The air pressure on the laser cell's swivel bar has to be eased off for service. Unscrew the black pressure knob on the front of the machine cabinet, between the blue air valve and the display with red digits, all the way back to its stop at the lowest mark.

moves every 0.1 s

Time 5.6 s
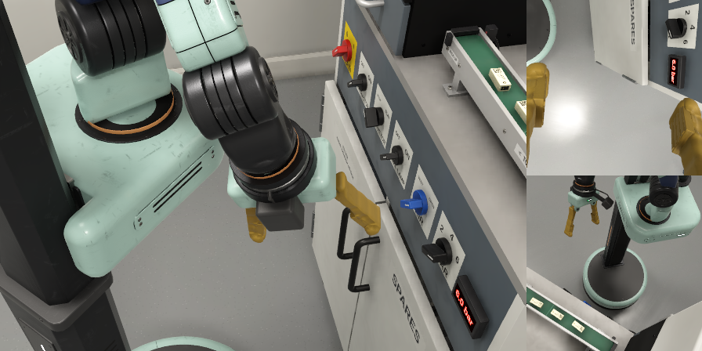C546 R513617346531592525595472485100e474529363

hold
R504504504503503500500
R510511509507508501500
R517519515512515502500
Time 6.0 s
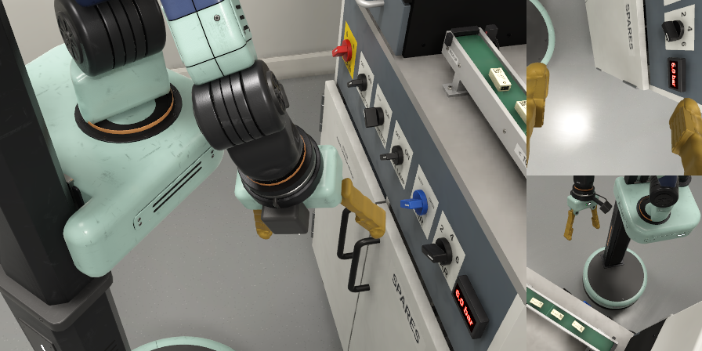C546 R515621349532590529594474476100e476530361

R522524518517520502500
R524526520520523502500
R523525519521524502500
R520524518521524502500
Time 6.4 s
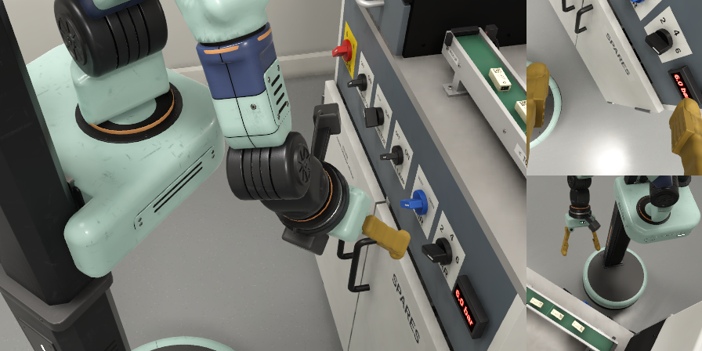C546 R525631357541581542581490442100e485538352

R519524517521524501460
R518523516521523501460
R517522514521523501460
R516521512521523500500
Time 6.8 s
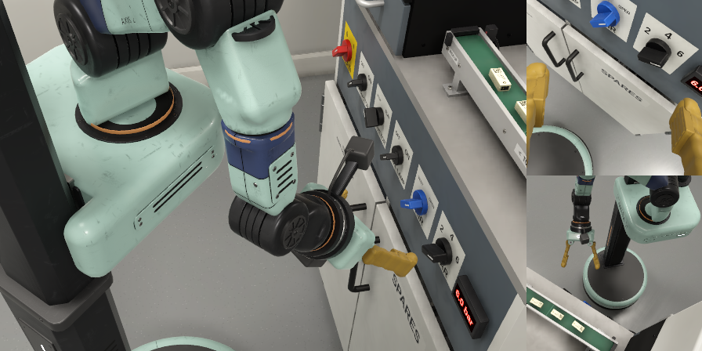C546 R533641364555568550558513419097e492550344

R515521511521524499500
R514519508521524498462
R514518505521523497500
R513516502521523496500
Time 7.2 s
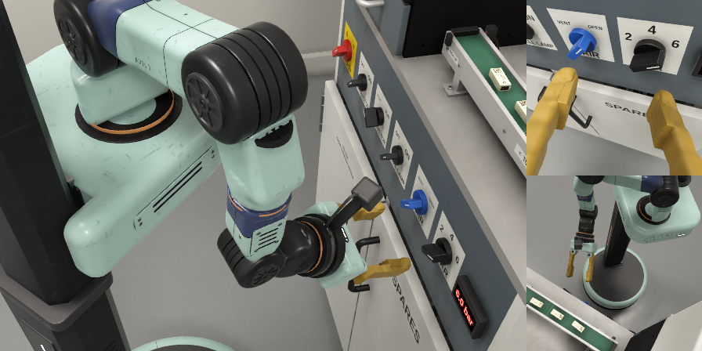C546 R539649367573550547531537412060e497566338

R512515499521523495500
R510513496521523493500
R508511495521523492500
R506508493522521491500
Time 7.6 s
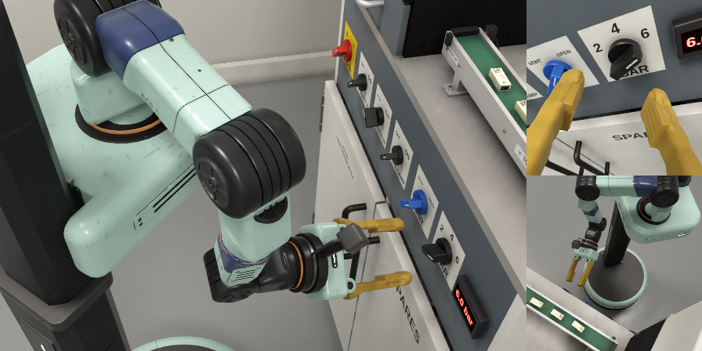C546 R543654365590529533509562422050e497585337

R505506492523519489500
R504504492522516489500
R502503493520512490500
R501502494516508492500
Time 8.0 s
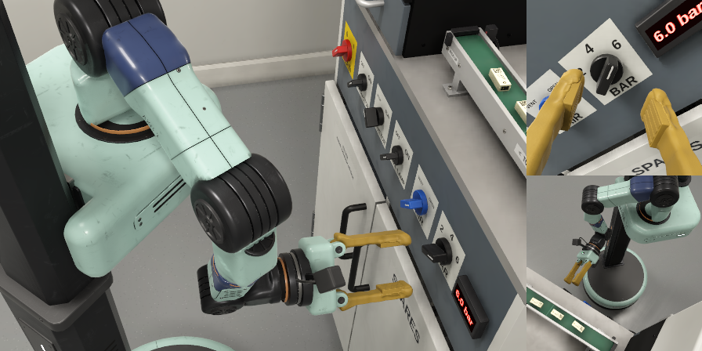C546 R544656362598506519506582443050e495602341

R501501496511505494500
R501500498506503497500
R500500499503501499500
hold
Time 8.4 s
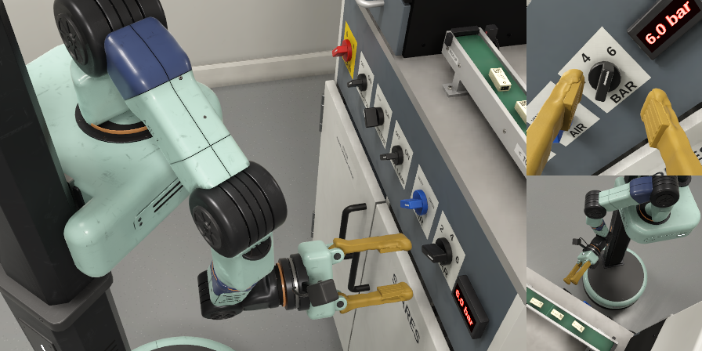C546 R544656361599500516508586450050e494607343

hold
R502500501
R507500505
R514499509500499500500
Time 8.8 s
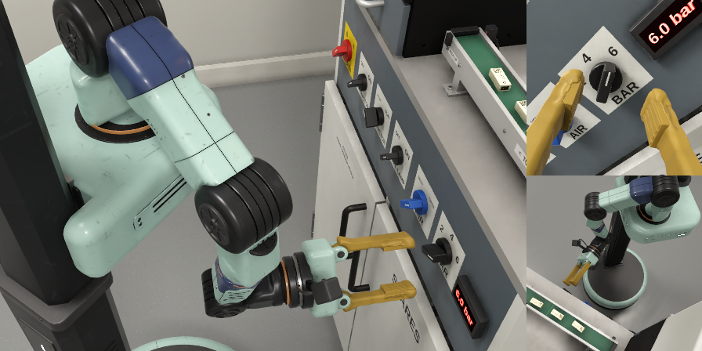C546 R546656363599500516508586450050e495607344

R518499511
R519499511501499500478
R516500508
R512500504
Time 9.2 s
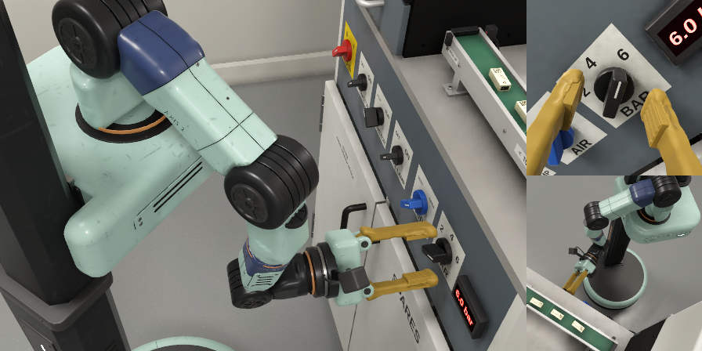C546 R554656366598500517509586451049e502606351

R506500501
hold
hold
R500500500500500500472
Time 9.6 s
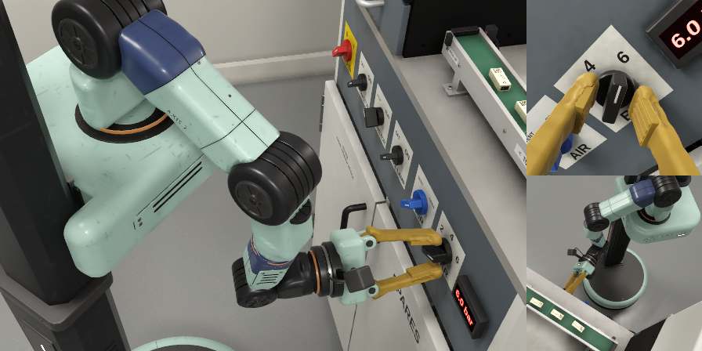C546 R555656366599500517509586450023e503606352

hold
hold
hold
R500500500494500499500
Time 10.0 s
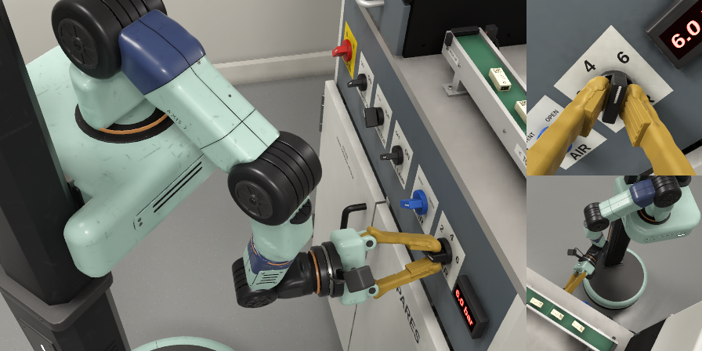C546 R555656366599500517509586450010e503606352

R500500500484500497500
R500500500471500495500
R500500500458500492500
R500501500450500491500
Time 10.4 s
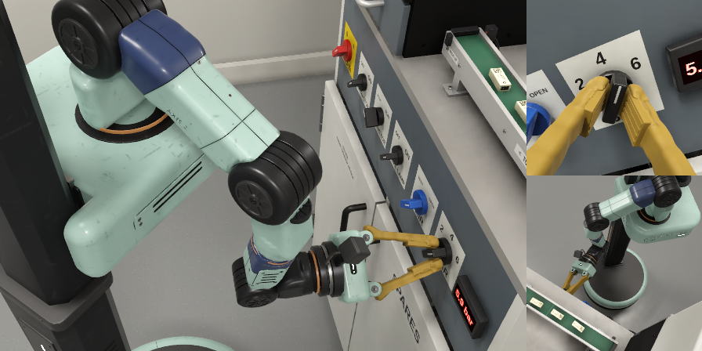C546 R555656366599500517515552416010e503605352

R500501500447500490500
R500501500446500490500
R500501500447500490500
R500501499447500490500
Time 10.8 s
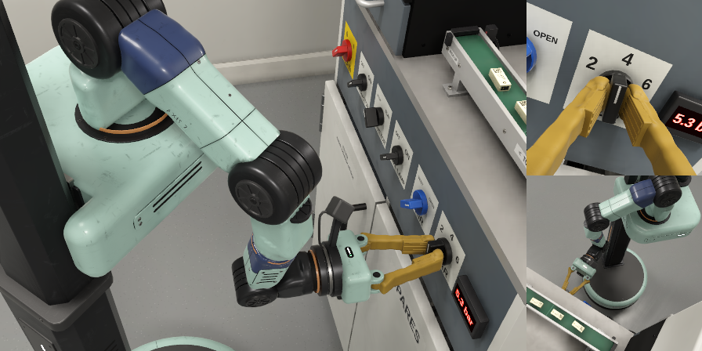C546 R555656366599500517517476404010e503605352

R500501499447500490500
R500501499451500491500
R500501499458500492500
R500501499468500494500
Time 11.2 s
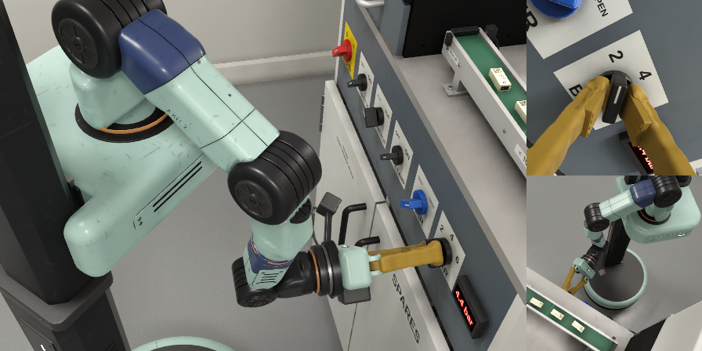C546 R555656367598500517510421440010e503606352

R500501499478500496500
R500500499487500498500
hold
hold
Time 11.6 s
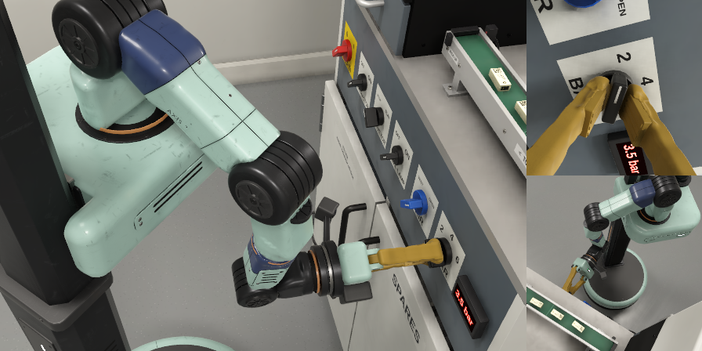C546 R555656367598500518509412452010e503605352

hold
R500500499499501500539
hold
hold
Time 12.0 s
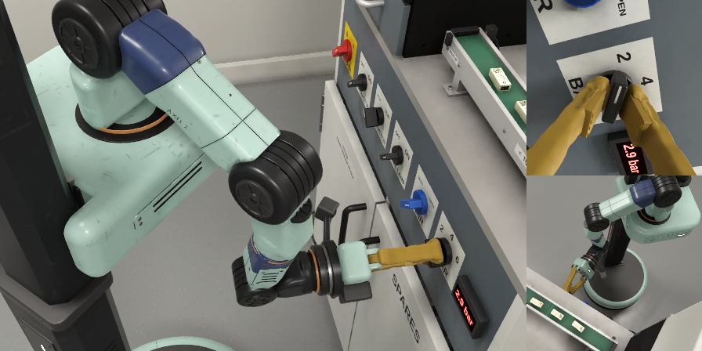C546 R555656367599500517508412452010e503605352

hold
hold
R500500500499500500500
hold
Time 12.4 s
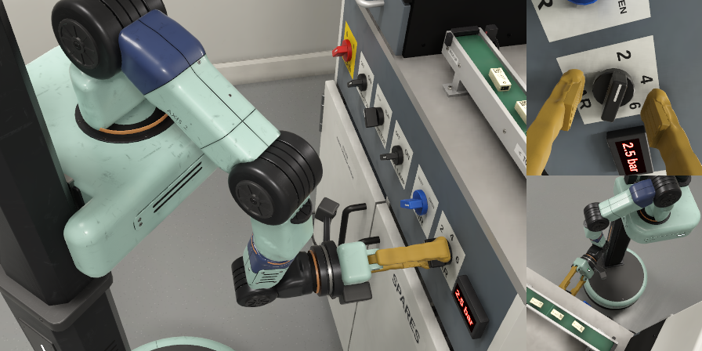C546 R555656366599500517508412453049e503605352

hold
R498500499
R492500498
R486500497
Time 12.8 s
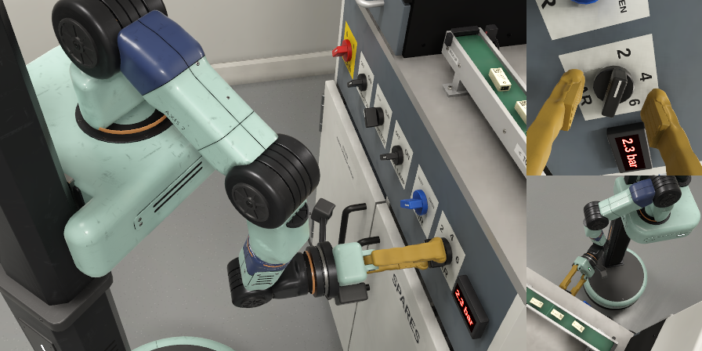C546 R552656366599500517508412454049e502605351

R481500496
R480500496
R481500497
R485500498
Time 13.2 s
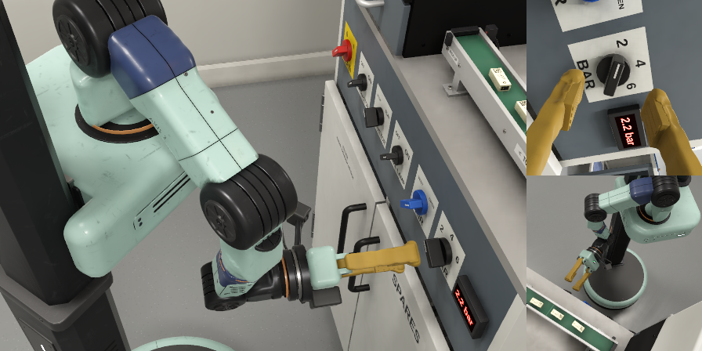C546 R544656365599500517508412454049e496606345

R490500498
R495500499
hold
hold
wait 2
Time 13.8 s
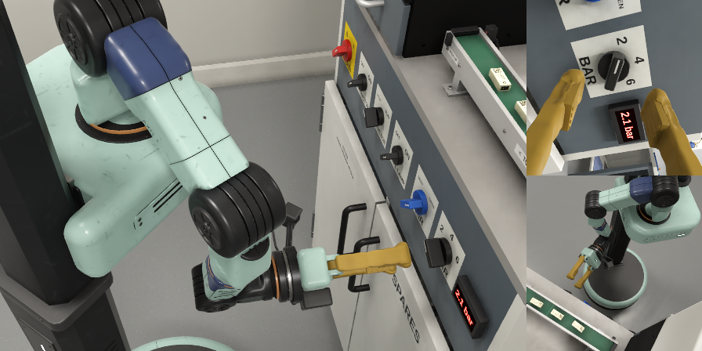C546 R542656364599500517508412454049e493607343

hold
hold
hold
hold
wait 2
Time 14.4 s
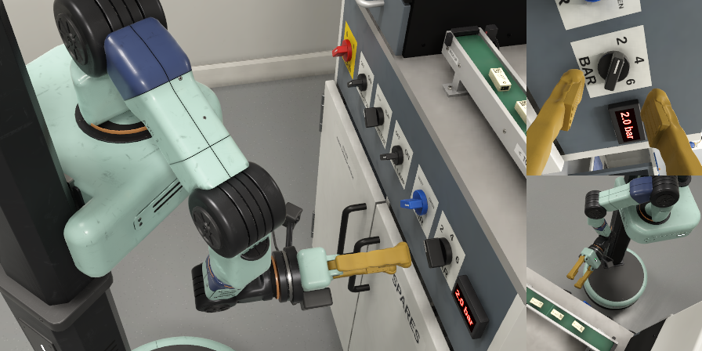C546 R542656364599500517508412454049e493607343

hold
hold
hold
hold
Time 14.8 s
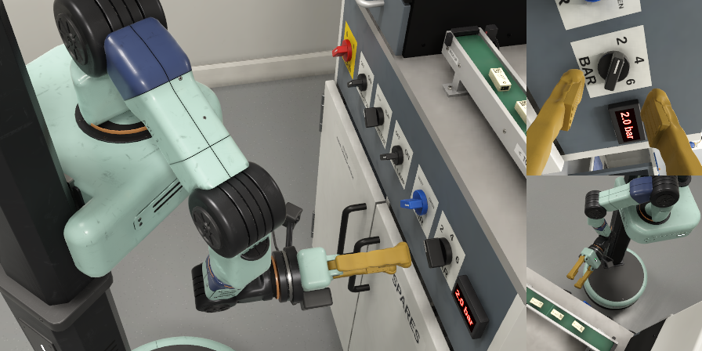C546 R542656364599500517508412454049e493607343

done
